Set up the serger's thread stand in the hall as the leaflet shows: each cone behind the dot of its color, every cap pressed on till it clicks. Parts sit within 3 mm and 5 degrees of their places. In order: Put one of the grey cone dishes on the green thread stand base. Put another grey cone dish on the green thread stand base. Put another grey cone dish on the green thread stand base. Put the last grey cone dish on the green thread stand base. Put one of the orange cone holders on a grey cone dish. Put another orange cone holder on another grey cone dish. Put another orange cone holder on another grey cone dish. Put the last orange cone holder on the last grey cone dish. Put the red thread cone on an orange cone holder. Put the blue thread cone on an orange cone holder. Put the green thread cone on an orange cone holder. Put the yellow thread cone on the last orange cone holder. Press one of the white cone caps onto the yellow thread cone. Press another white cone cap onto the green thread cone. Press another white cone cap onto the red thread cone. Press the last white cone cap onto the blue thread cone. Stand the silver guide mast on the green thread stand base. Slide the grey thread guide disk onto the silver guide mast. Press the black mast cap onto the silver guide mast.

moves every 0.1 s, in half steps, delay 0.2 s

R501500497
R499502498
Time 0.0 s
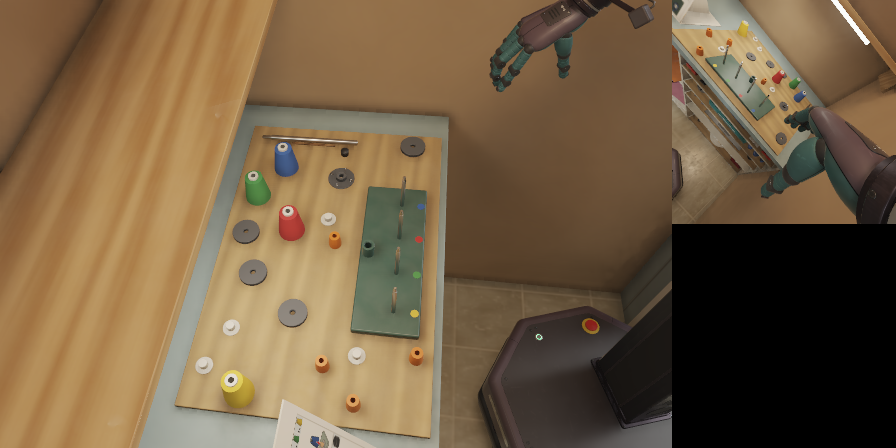C557 R577670434500600500402500481096t515488623i521606624m504606625r487607622l472604602e648550410

R499512498e500514500
R499528498e500528500
R501544497e500544500
R501554497e500554504
R501560497e501558506
R500558500e501556506
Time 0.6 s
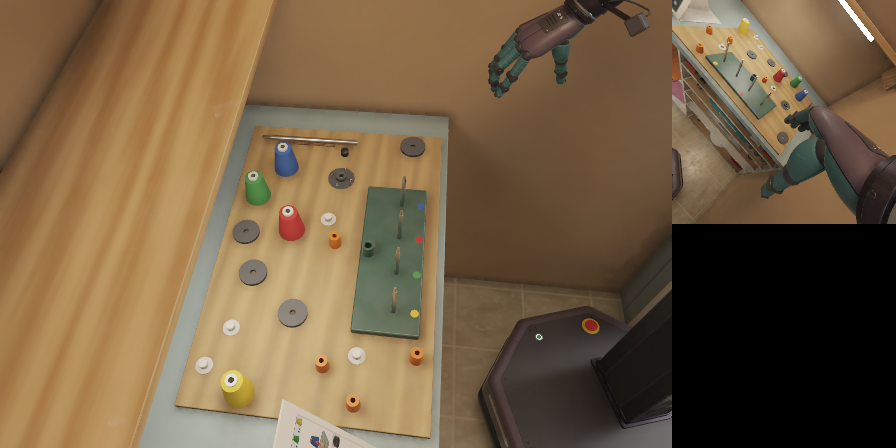C557 R577676434500600500402500481096t515488623i521606624m504606625r487607622l472604602e648557410

R500550500e500550500
R499548498e500550500
R501548497e500550500
R501550497e500550500
R501548497e501548497
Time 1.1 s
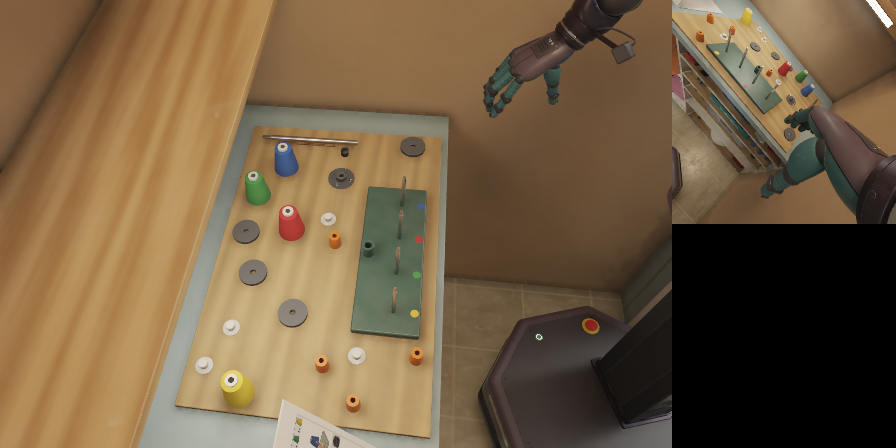C557 R577689434500600500402500481096t515488623i521606624m504606625r487607622l472604602e648569411

R501548497e501550497
R499548498e501550497
R500550500e500552500
R500548500e499548498
R501538497e499542492
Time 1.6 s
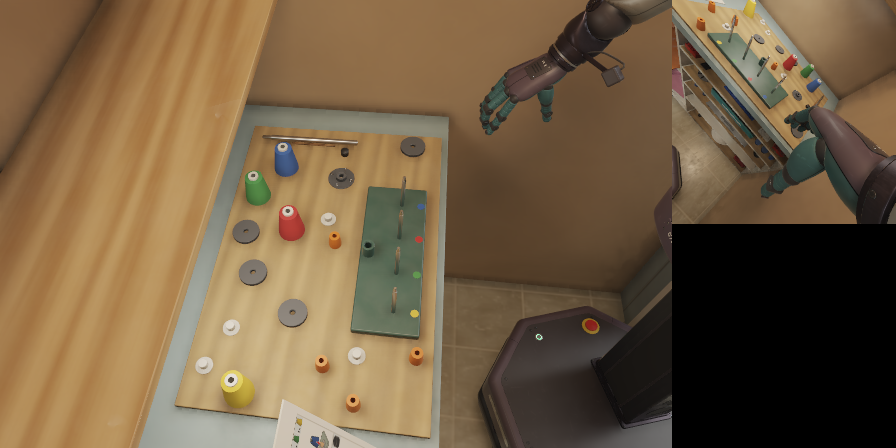C557 R577701434500600500402500481096t515488623i521606624m504606625r487607622l472604602e648580411

R501522497e500528491
Re499512494
hold
hold
R499502498
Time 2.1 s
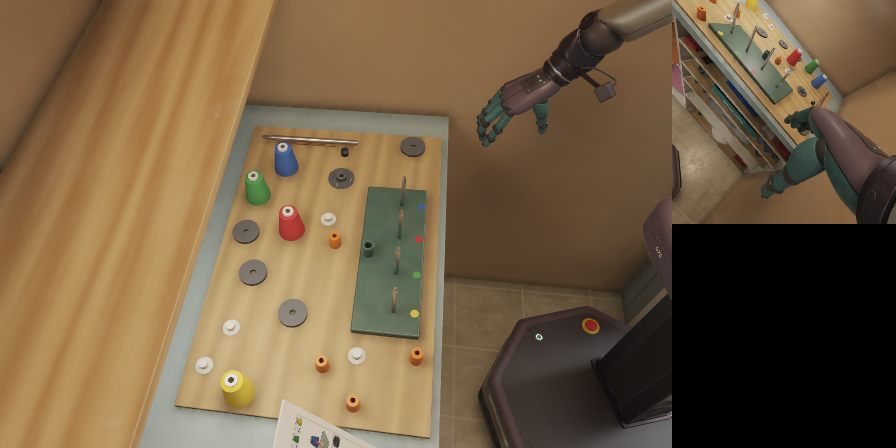C557 R577706434500600500402500481096t515488623i521606624m504606625r487607622l472604602e648586409

R500502496 B501499499
R501500493 B502499497
R501500488500498500500 B503498496
R502500486500496500500 B504497494
R503500481500496500500 B505495492
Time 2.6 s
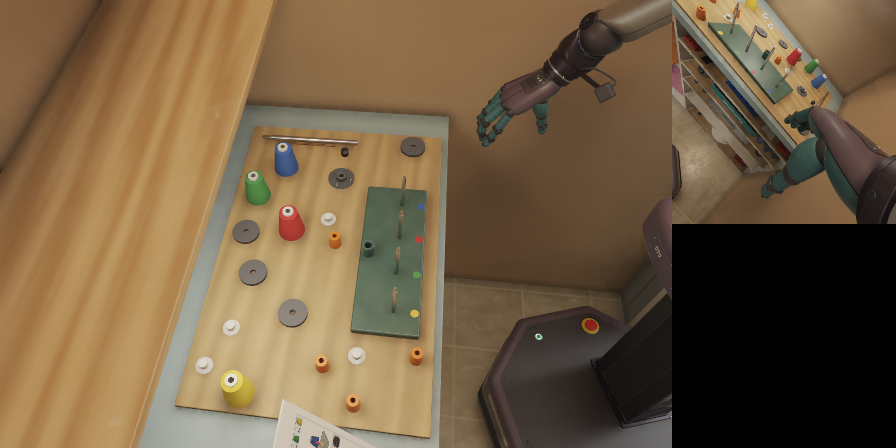C557 R577706434500600500402500481096t515488623i521606624m504606625r487607622l472604602e647586410

R503500479500496500500 B506494490
R504500476500494500500 B507493489
R507500472500494500500 B508493487
R507500468500492500500 B509492485
R506500463500492500500 B510492484
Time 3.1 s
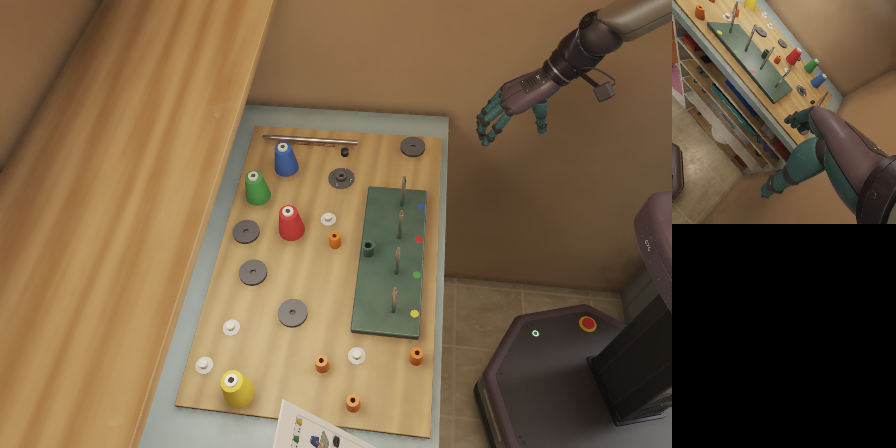C557 R577706435500600500402500481096t515488623i521606624m504606625r487607622l472604602e647585411

R506500463500492500500e495488487 B510491484
R506500460500492500500e493486486 B511490483
R507500459500492500500e491484484 B511490481
R508500457500492500500e496486484 B512490480
R511500455500490500500e495486484 B512489480
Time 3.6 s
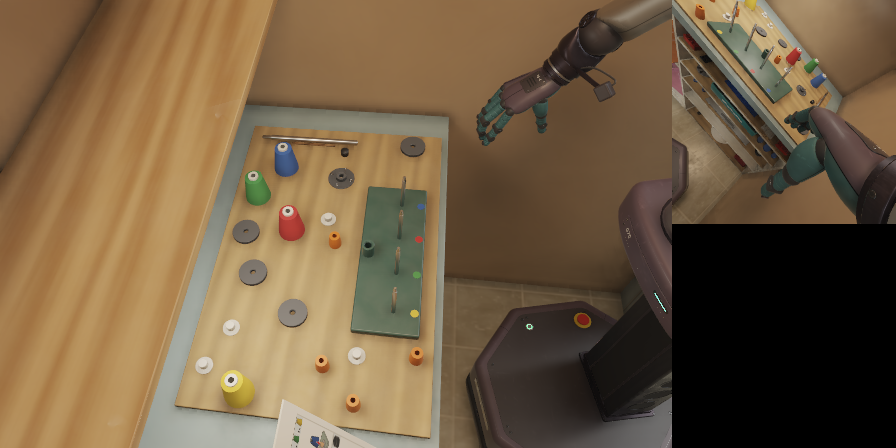C557 R577706435500600500402500481096t515488623i521606624m504606625r487607622l472604602e644583413

R510498454500490500500e495486484 B513489481
R508500457500490500500e493486485 B513489480
R508500454500490500500e493488485 B513489480
R509500456500490500500e493488486 B512489480
R509500457500492500500e494488485 B512489481
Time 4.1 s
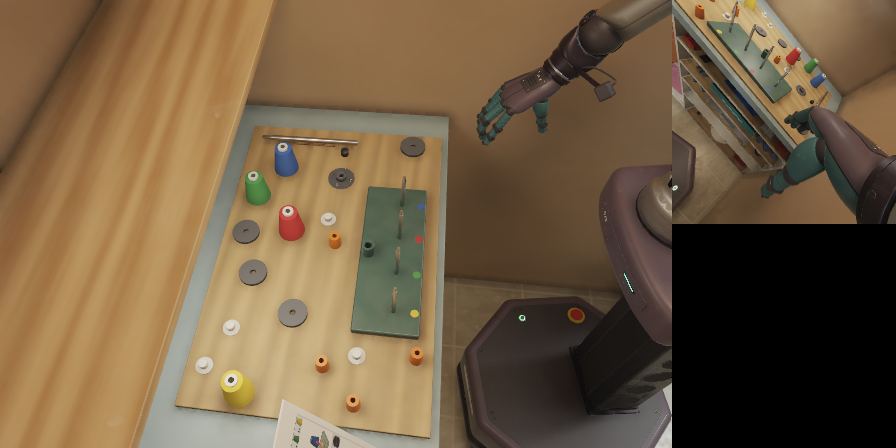C557 R577706435500600500402500481096t515488623i521606624m504606625r487607622l472604602e639579414

R509500457499492498500e494490487 B512489481
R508500460499492498500e493490488 B511490482
R507498460500490500500e493490488 B511490482
R508498461500492500500e493490488 B510491483
R507500467500492500500e494492489 B509492485
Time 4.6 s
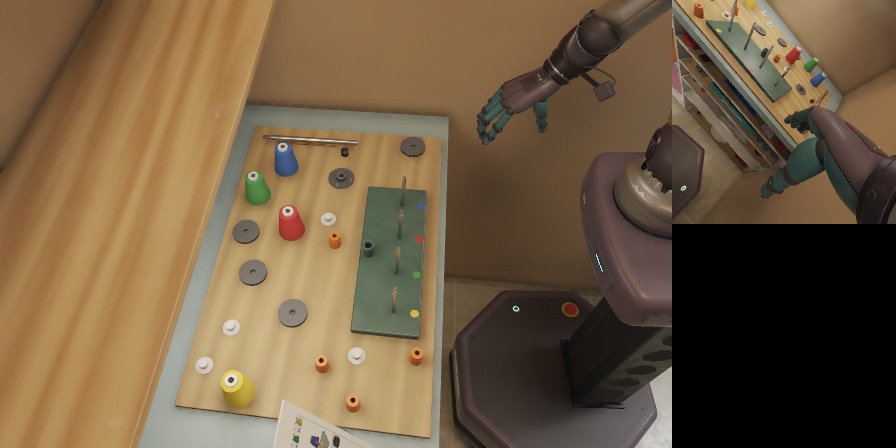C557 R578706435500600500402500481096t515488623i521606624m504606625r487607622l472604602e635577417

R506500469500494500500e494494489 B508492487
R505500472500494500500e495494491 B508493488
R505500475500494500500e495494491 B507494489
R504500478e495496494 B506495490
R504500480500496500500 B505496492
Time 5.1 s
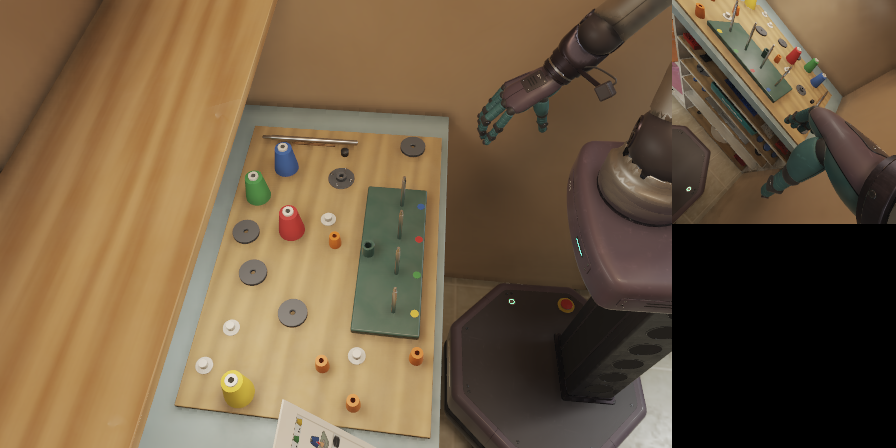C557 R578706435500600500402500481096t515488623i521606624m504606625r487607622l472604602e632575418

R504500486 B504497494
R502500490 B503498496
hold
R500498497
hold
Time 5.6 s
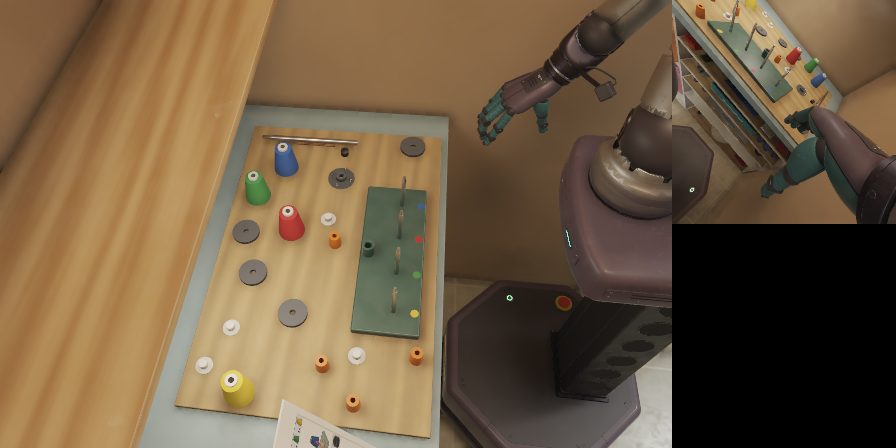C557 R578706435500600500402500481096t515488623i521606624m504606625r487607622l472604602e630575419

hold
hold
hold
Ri499500500m500493500r500499500
Ri497500500m500467494r500480501l501492504
Ri495500500m501445473r501448487l503463506
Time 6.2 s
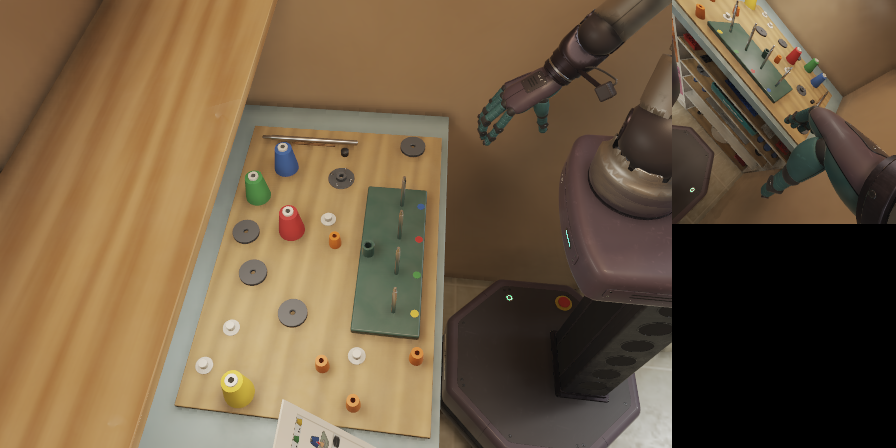C557 R578706435500600500402500481096t515488623i521606624m504604625r487606622l472604602e630574418

Rm502451457r502439457l507439486
Ri497500500m501475462r502461448l506449460
Rm501493480r502488463l504476457
Rm501498493r501499489l500497473
Rm500499495r500500498l500501490
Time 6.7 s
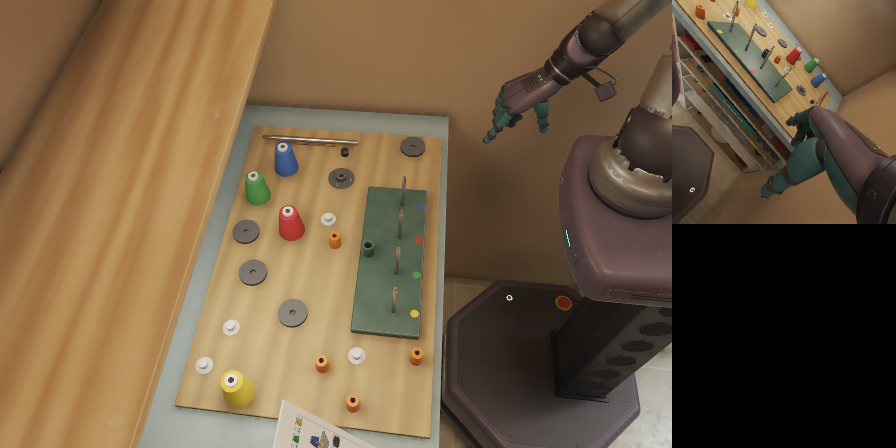C557 R578706435500600500402500481071t515488623i515605624m506544579r490540569l479538567e630574418

R496500498t500505501i500491501m500500496r500500497l500501496
R475498488499498499500t500512501i500484500e476494503
R450494475497498500500t500514501i500485496e449490506
R418492461494496500500t500512497i500486486e422486507
R400490453493496498500t500510491i501488484e418490508
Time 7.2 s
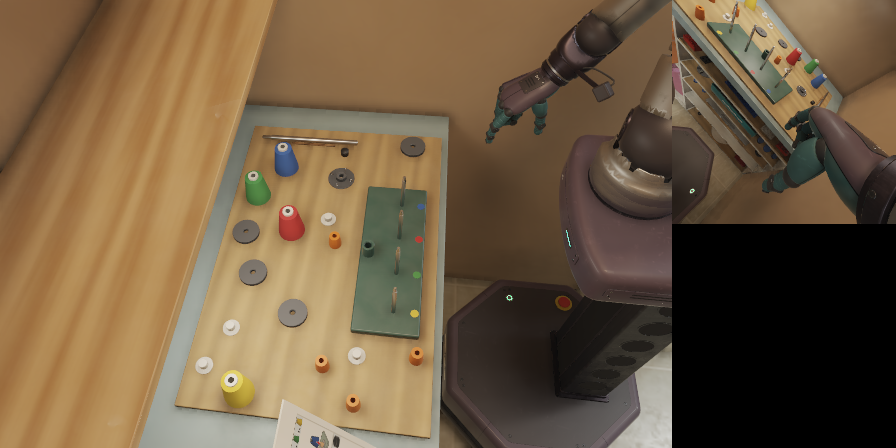C557 R572705432500600499402500480049t515501624i515587622m506544574r490540566l478539560e627574419

R389490447493494498500t500512483i500497492e426496511
R386488447493496498500t500509486i500498496e438502516
R385488446492496500500e447510522
R385488446492496500500t499501501i500498499l500500499
R385488446492494500500t500505500i501494498m500500498r500501498l500500498
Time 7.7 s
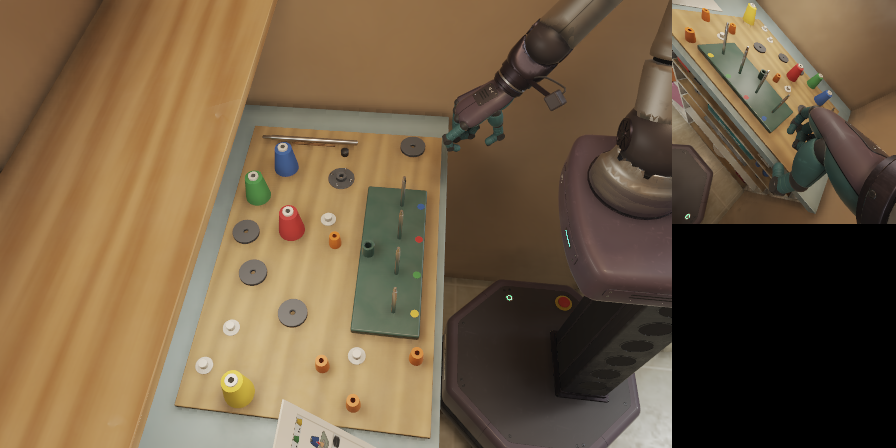C557 R547703421502600493403501477030t516516607i516578608m506544574r490540566l478539560e610573422

R386488447493494498500t500502499i500499499m500500499r500500499l501500500
R386492447493494498500t501500498m500500501r500500501
R388496446492496500500m500500501r500500501
R388502446492496500500
R388510449492496500500i500501500
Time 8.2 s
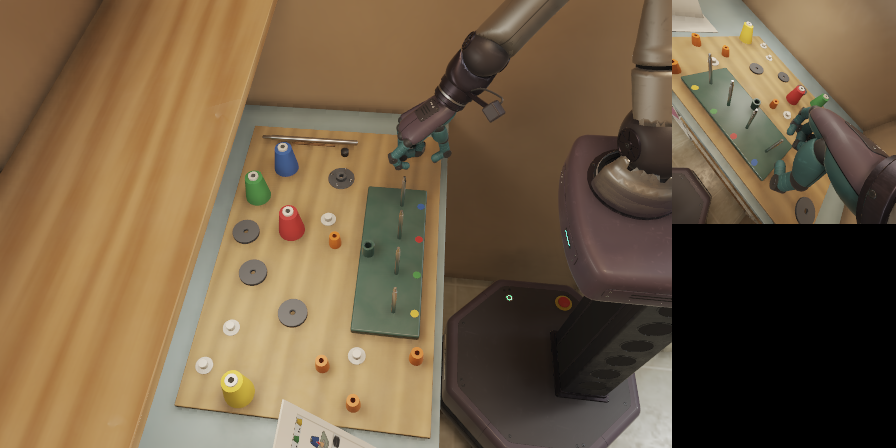C557 R524702410505599488404501473027t516517607i516576607m506544574r490540566l479539560e593576424

R389520447494494500500
R390530449494496500500
R393538449494496500500
R395544450493496498500
R396548452493496498500e398560480
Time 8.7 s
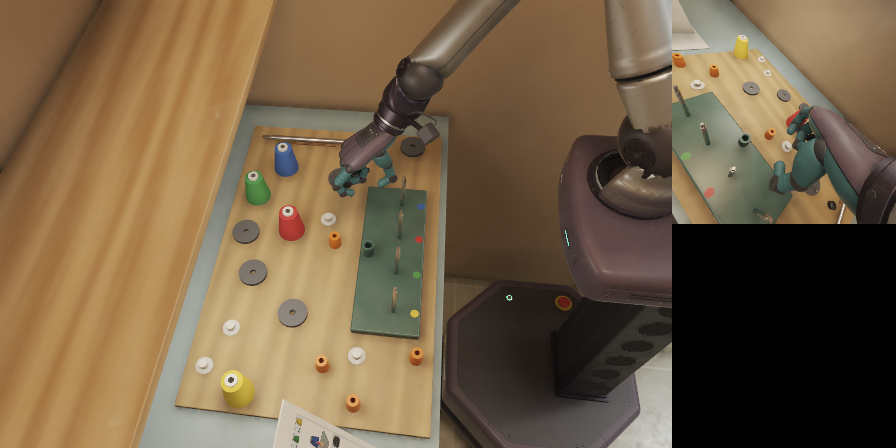C557 R498707398507598482405501469028t516517607i516577607m506544574r490540566l479539560e570584425

R396548452493496498500e401562472
R396548452494496500500e405566465
R397546450494496500500e408568459
R397548450494496500500e413572452
R399546452493496498500t499496504i499505506e417576448
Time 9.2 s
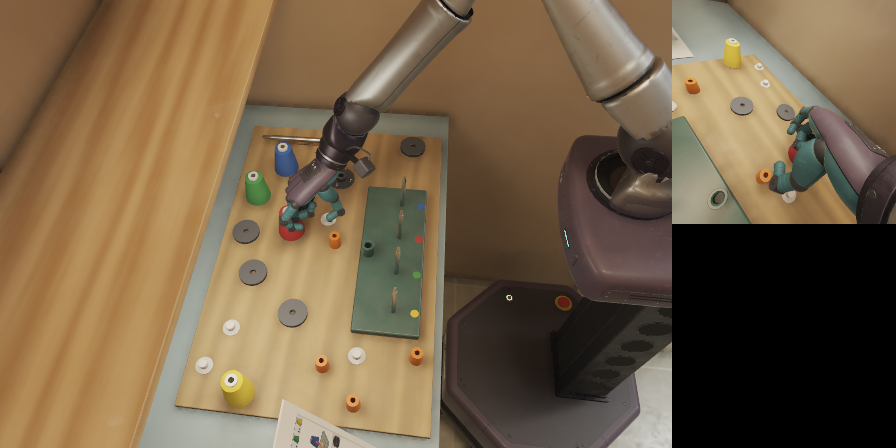C557 R474718387509597477406501465028t516517607i516577607m506544574r490540566l479539560e547599418

R400546453493496498500t499494507i499504507e426580446
R406542456494496500500i499505506e436580448
R424534464496496501500t500497503e449572457
R446524474496498501500e465554467
R471512486
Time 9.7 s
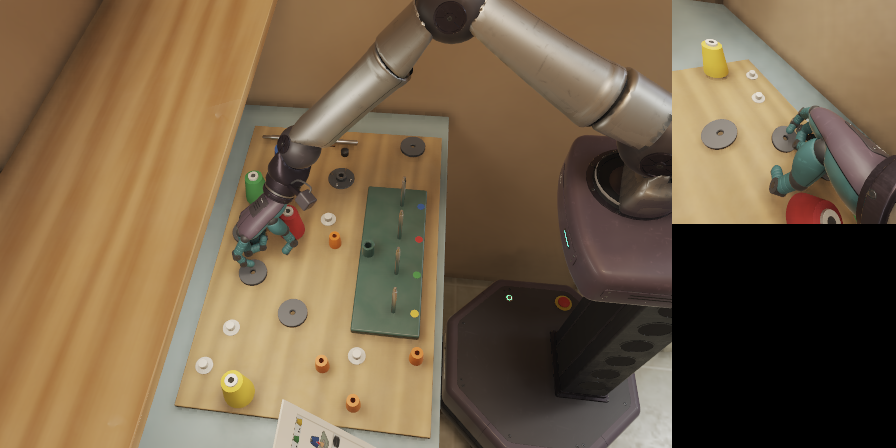C557 R452728377512595473408501462038t515511614i515583615m506544574r490540566l479539560e531616406

hold
hold
R501498501
hold
R501502501
R501514504
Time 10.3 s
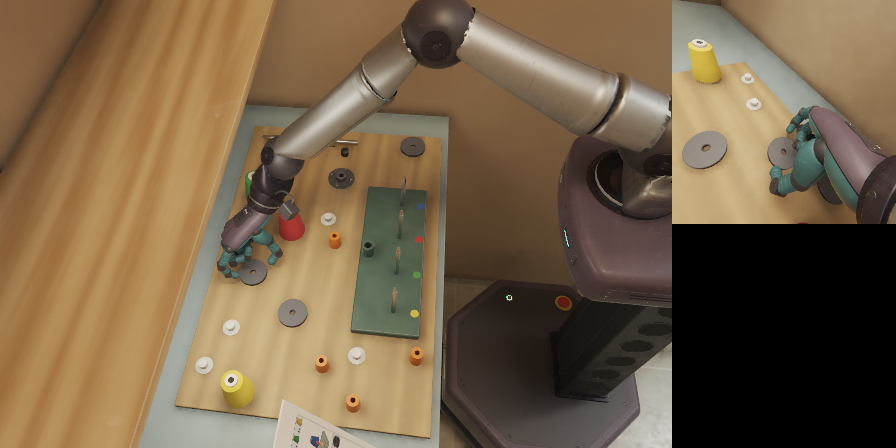C557 R448730375512595471408500462038t515510614i515584615m506544574r490540566l479539560e529619404

R501530507
R501538507
R501536504
R501524501
Rt500504496i501495493
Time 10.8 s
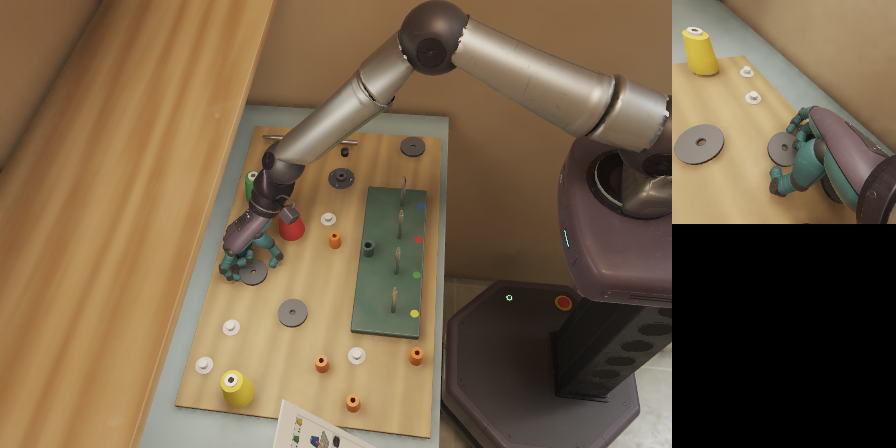C557 R448735376512595471408500462039t516510613i515583615m506544574r490540566l479539560e528624405

Rt499506494
R503514497t499506495i501495495
Rt497501501i499499500
Rt498502503i500496501m500500499r500500499l500500499
Rt498504502i500494500m500500497r500500497l500500497
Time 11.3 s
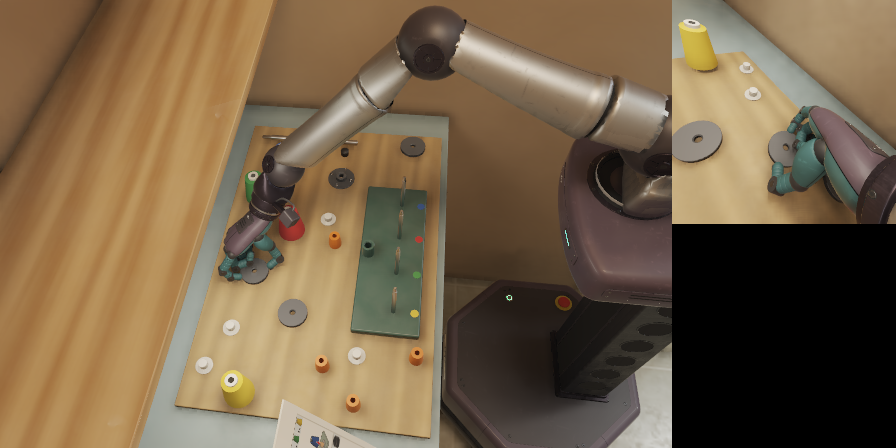C557 R448737376512595472408500462033t517514608i515580609m506544574r490540566l479539560e527625405

R504504499
R504496499t499505500i501494498m500500497r500500497l501500497
R504486499m500500497r500500497
R503476500m500500497r500500497l500500498
R501468501
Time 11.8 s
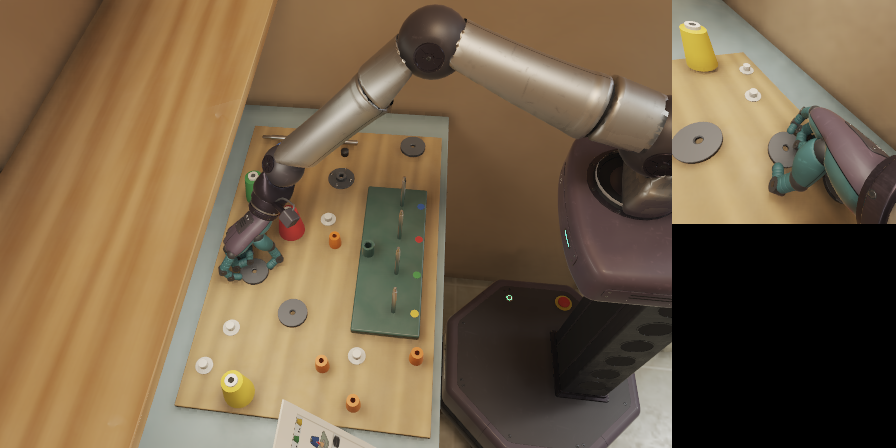C557 R448736375512595472408500462032t516514610i516578609m506544569r491540561l479540556e527624405

R503476500t501506499m500500497r500500497l500500498
R503488500
Rm500500497r500501497l500501498
hold
Rm500501498l500501498
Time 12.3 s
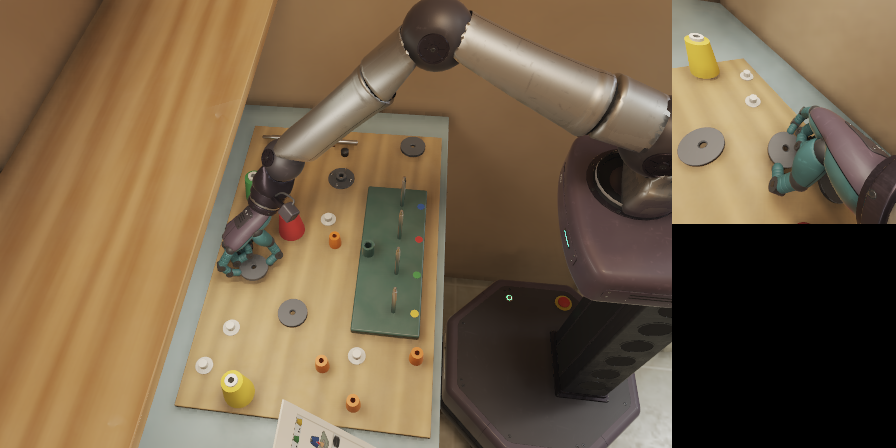C557 R448732375512595471408500462032t517514610i516578609m506544565r491541558l479540553e528621405

Rm500501498r499501499
hold
hold
R504496502r500502499l500501500
hold
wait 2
